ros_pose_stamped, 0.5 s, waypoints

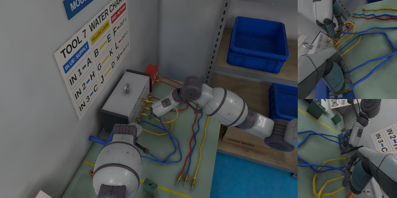R 698 -147 108, 40 -22 -89, 48 88 0, 1, tips 27 42 133, 29 71 136, 9 56 78. L 726 34 42, 22 14 -96, -31 95 7, 0, tips 27 -43 133, 27 -67 136, 9 -55 79. Base. Camera 308 430 961, 42 -54 -73, -80 -60 0
right_pose: {position: {x: 0.6976, y: -0.1471, z: 0.1081}, orientation: {x: 0.243, y: 0.941, z: -0.057, w: 0.228}}
right_gripper: {position: 0.0007}
right_thumb: {thumb_x: 0.0268, thumb_y: 0.0423, thumb_z: 0.1331}
right_index: {index_x: 0.0290, index_y: 0.0706, index_z: 0.1355}
right_middle: {middle_x: 0.0090, middle_y: 0.0562, middle_z: 0.0783}
left_pose: {position: {x: 0.7261, y: 0.0339, z: 0.0424}, orientation: {x: -0.151, y: 0.980, z: 0.055, w: 0.121}}
left_gripper: {position: 0.0000}
left_thumb: {thumb_x: 0.0268, thumb_y: -0.0429, thumb_z: 0.1333}
left_index: {index_x: 0.0274, index_y: -0.0673, index_z: 0.1358}
left_middle: {middle_x: 0.0086, middle_y: -0.0549, middle_z: 0.0792}
base: {forward: 0.0000, left: 0.0000, turn_left: 0.000}

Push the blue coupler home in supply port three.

right_pose: {position: {x: 0.6993, y: -0.1464, z: 0.1064}, orientation: {x: 0.244, y: 0.941, z: -0.056, w: 0.227}}
right_gripper: {position: 0.0003}
right_thumb: {thumb_x: 0.0277, thumb_y: 0.0553, thumb_z: 0.1262}
right_index: {index_x: 0.0296, index_y: 0.0578, index_z: 0.1278}
right_middle: {middle_x: 0.0090, middle_y: 0.0562, middle_z: 0.0782}
left_pose: {position: {x: 0.7392, y: 0.0400, z: 0.0424}, orientation: {x: -0.151, y: 0.979, z: 0.053, w: 0.125}}
left_thumb: {thumb_x: 0.0248, thumb_y: -0.0532, thumb_z: 0.1291}
left_index: {index_x: 0.0292, index_y: -0.0576, index_z: 0.1307}
left_middle: {middle_x: 0.0086, middle_y: -0.0550, middle_z: 0.0791}
base: {forward: -0.0001, left: 0.0000, turn_left: 0.000}
